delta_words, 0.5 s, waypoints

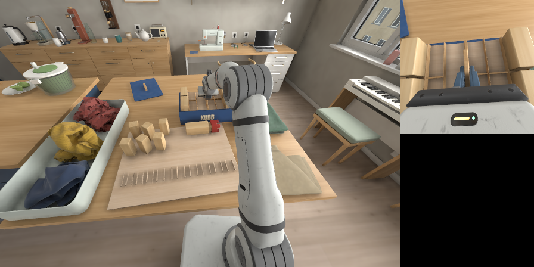R 37 484 805, -6 73 68, 100 -1 10, 10. Base. Head 3 46. Camera 1465, 0 72 70, 100 0 0

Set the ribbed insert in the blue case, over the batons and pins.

R down 10 away 2 tipnear 3 close 10 B500500500 E500500
